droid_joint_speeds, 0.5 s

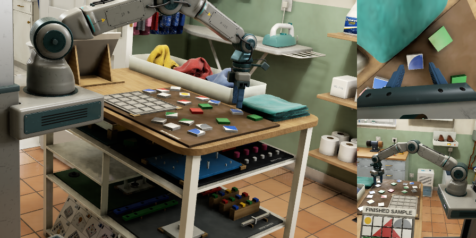R joints 25 64 4 56 -4 61 20, 685 -271 51, 0 0 -100, -66 -75 0, 57. Torso joints 529. Base. Camera -800 -1265 523, 72 62 -30, 67 -74 8

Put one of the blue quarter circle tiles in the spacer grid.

[0.00, 0.11, 0.00, -0.09, 0.01, -0.02, -0.01, 0.48, 0.000, 0.000, 0.000, 0.000]
